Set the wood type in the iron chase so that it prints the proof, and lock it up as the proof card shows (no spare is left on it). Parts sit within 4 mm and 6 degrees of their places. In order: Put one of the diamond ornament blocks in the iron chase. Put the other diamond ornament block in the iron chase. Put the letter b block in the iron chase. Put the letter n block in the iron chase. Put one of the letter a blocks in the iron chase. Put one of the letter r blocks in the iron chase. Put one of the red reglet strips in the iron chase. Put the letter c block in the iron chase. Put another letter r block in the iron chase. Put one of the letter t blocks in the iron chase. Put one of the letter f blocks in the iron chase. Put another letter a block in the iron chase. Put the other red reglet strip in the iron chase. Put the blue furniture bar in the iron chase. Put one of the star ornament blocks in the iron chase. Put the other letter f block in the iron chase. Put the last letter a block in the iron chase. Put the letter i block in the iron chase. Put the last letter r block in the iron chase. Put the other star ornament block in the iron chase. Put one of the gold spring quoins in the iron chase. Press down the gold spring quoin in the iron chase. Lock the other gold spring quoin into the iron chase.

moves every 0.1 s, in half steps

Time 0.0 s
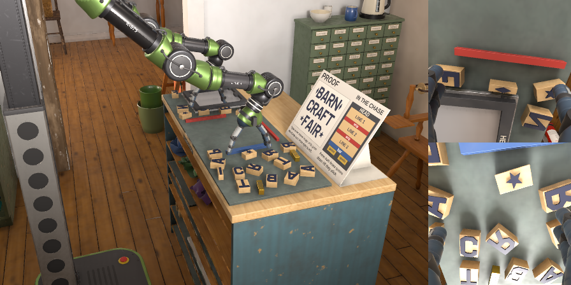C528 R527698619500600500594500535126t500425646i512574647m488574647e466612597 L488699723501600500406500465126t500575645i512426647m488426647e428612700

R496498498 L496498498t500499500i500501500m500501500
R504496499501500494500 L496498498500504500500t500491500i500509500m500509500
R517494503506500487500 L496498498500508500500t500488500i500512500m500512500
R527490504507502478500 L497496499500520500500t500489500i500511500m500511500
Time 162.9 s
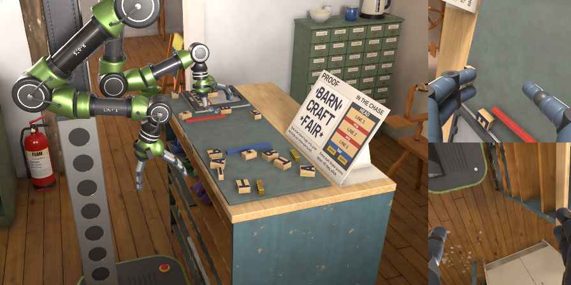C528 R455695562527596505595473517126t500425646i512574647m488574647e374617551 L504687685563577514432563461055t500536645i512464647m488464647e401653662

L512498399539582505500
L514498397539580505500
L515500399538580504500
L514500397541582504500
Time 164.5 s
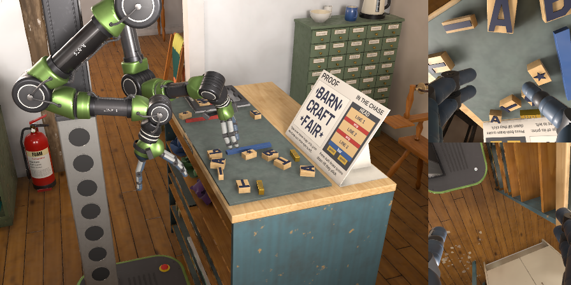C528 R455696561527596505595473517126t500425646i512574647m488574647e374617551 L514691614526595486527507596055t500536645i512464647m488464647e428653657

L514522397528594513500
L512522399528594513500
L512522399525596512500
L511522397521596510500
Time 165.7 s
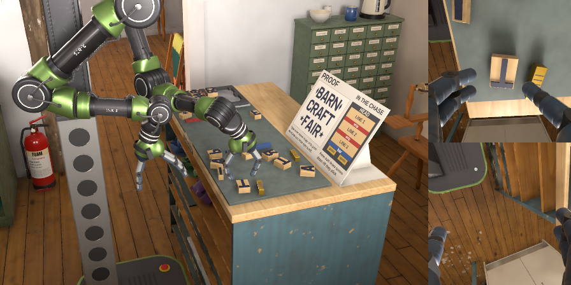C528 R455696561527596505595473517126t500425646i512574647m488574647e374617551 L519702578500600500599500516055t500536645i512464647m488464647e442646638

L498500501
hold
Lt500497500i500504500m500504500
L505504504i500502500m500503500
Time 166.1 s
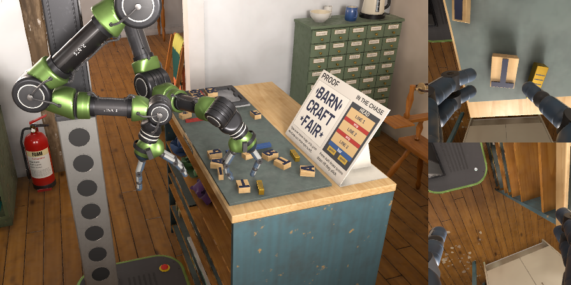C528 R455696561527596505595473517126t500425646i512574647m488574647e374617551 L518702578500600500599500515054t500536645i512465647m488465647e442646638

L511510505i500503500m500503500
L509518503t500497500i500503500m500503500
L506524501t500493499i500506499m500506499
L503532501t500500501i500501500m500501500
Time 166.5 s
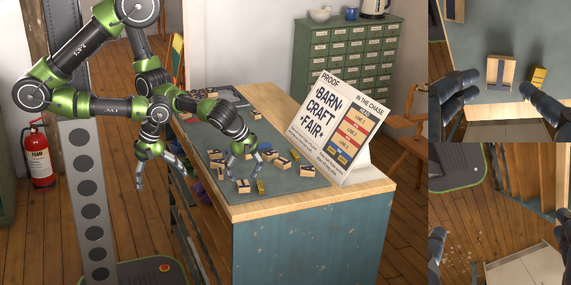C528 R455696561527596505595473517126t500425646i512574647m488574647e374617551 L520704579499600500599501515047t500532645i512468647m488468647e443646638

L503536501t500502500m500499500
L501534502
L498526501500500500500
L498516501i500499500m500499500
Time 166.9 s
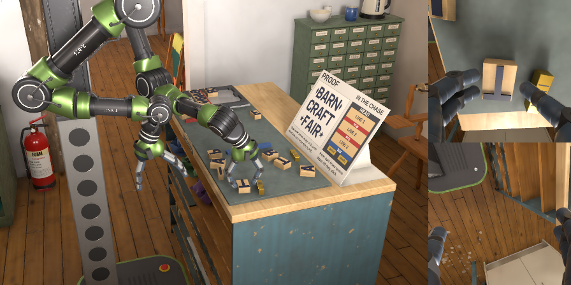C528 R455696561527596505595473517126t500425646i512574647m488574647e374617551 L520710578499600500599501515047t500533645i512469647m488469647e443646638

L498510501
hold
hold
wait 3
L498500504
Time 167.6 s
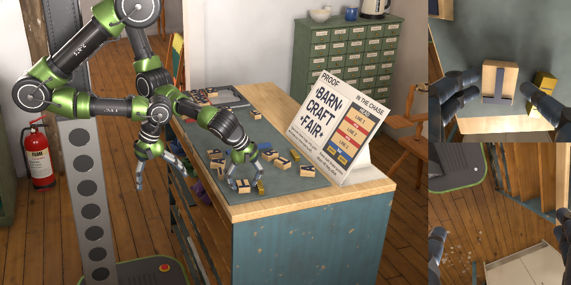C528 R455696561527596505595473517126t500425646i512574647m488574647e374617551 L520712578499600500599501515048t500533645i512468647m488468647e443646637

L499500506
hold
hold
hold
Lt500497500i500503500m500503500
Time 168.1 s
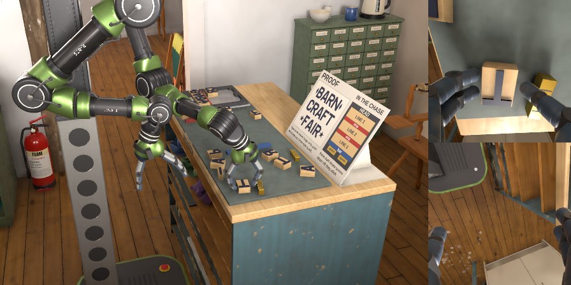C528 R455696561527596505595473517126t500425646i512574647m488574647e374617551 L520712579499600500599501515048t500533645i512468647m488468647e443646638

Lt500496500i500505500m500505500
Lt500496500m500505500
Lt500496500i500505500m500505500
Lt500496500i500505500m500505500
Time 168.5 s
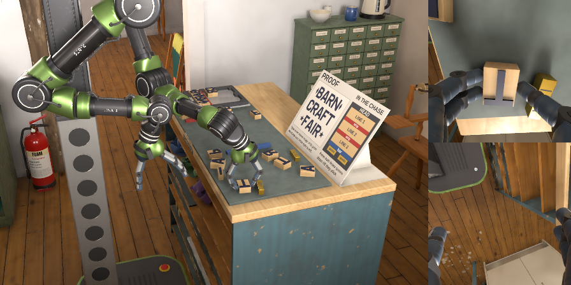C528 R455696561527596505595473517126t500425646i512574647m488574647e374617551 L520712579499600500599501515039t500529645i512473647m488473647e443646638

Lt500496500i500505500m500505500
L498498501t500499500i500501500m500501500
L498490501t500495499i500503499m500504499
L499482503t500491497i500506498m500507498
L501464502t500489497i500508498m500508498
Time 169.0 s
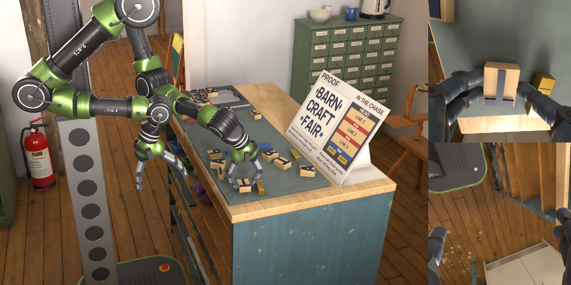C528 R455696561527596505595473517126t500425646i512574647m488574647e374617551 L520710579499600500599501515035t500527645i512475647m488475647e443646638

L499452503500498500500t500489497i500509498m500509498
L499448503498492497500
L498454504493486493500
L497460502487470487500
